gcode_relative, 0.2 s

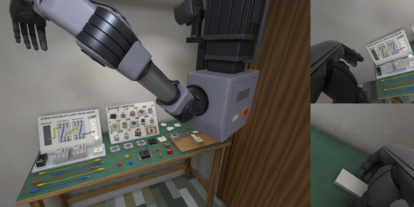R 525 -598 20, 0 0 -100, 82 -57 -1, 42, tips 15 18 125, 23 76 126, 5 76 126, -11 40 66, -27 38 59. L 371 564 739, 0 0 -100, -100 0 0, 96, tips 15 12 123, 26 -105 124, 5 -106 125, -16 -106 122, -40 -102 103. Base. Camera -294 642 746, 70 -62 -35, -66 -75 1

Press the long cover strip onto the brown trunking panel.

T1 G91 G1 X-0.3 Y-0.1 Z-2.7 A0.0 B0.0 C0.0 S42.0
